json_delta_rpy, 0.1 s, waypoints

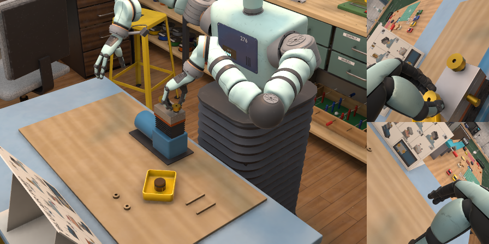R 474 -209 1049, 0 0 -100, 99 17 0, 81, tips 12 -10 103, 18 89 104, 3 89 105. L 399 34 1007, -1 0 -100, -95 32 1, 18, tips 15 -24 104, 17 -52 105, 3 -57 105. Base. Camera 1161 1010 1767, -53 -65 -55, -78 63 1

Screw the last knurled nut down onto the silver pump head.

{"right": {"position": {"x": -0.4, "y": 0.8, "z": -0.3}, "rotation": {"roll": -0.1, "pitch": -0.1, "yaw": 0.1}, "thumb": {"thumb_x": 0.0, "thumb_y": -0.4, "thumb_z": 0.4}, "index": {"index_x": -0.1, "index_y": -0.7, "index_z": 0.1}, "middle": {"middle_x": 0.1, "middle_y": 0.2, "middle_z": 0.0}}, "left": {"position": {"x": 1.3, "y": 1.6, "z": 0.0}, "rotation": {"roll": 0.0, "pitch": -0.6, "yaw": -41.4}, "grip": 0.04, "thumb": {"thumb_x": -2.6, "thumb_y": -10.3, "thumb_z": -3.0}, "index": {"index_x": -0.4, "index_y": 6.3, "index_z": -2.0}, "middle": {"middle_x": 0.1, "middle_y": 4.7, "middle_z": -1.3}}, "base": {"forward": 0.0, "left": 0.6, "turn_left": 0.0}}
